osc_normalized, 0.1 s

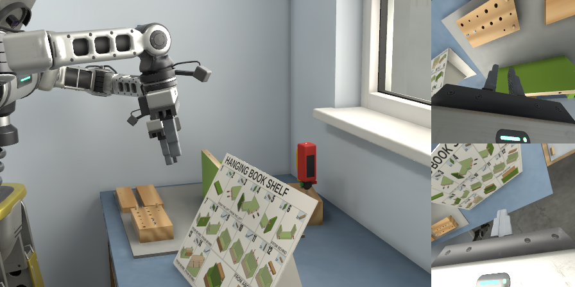R 481 -330 350, 17 0 -98, 0 -100 0, 0. L 438 216 195, 20 -14 -97, 35 93 -7, 22. Base. Camera 550 -1457 613, 1 98 -22, 100 -1 -3

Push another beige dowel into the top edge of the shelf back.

[0.000, 0.000, 0.000, 0.000, 0.000, 0.000, 1.00, -0.132, 0.013, -0.028, 0.034, 0.046, 0.014, 0.60, 0.000, 0.000, 0.000]
